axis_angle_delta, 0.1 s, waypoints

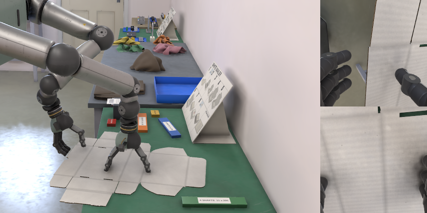R 567 -39 17, -1 0 -100, -100 0 1, 126, tips 0 -76 144, 23 75 146, 0 75 146, -23 75 146. L 318 90 13, 44 0 -90, 90 0 44, 62, tips 0 40 145, 23 -40 147, 0 -40 147, -23 -40 147. Base. Camera 831 -1364 758, -11 93 -35, 99 13 4

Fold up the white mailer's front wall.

right position: -0.2 -0.1 -0.9; rotation: -0.32 0.94 0.13 0.9; thumb: 0.0 0.1 0.0; index: 0.0 -0.1 0.1; middle: 0.0 -0.1 0.1; ring: 0.0 -0.2 0.1
left position: 0.1 0.0 0.0; rotation: -0.37 0.93 -0.04 0.3; gripper: 6.6; thumb: 0.0 0.3 0.0; index: 0.0 -0.2 0.0; middle: 0.0 -0.2 0.0; ring: 0.0 -0.2 0.0
base: 0.0 0.0 0.0
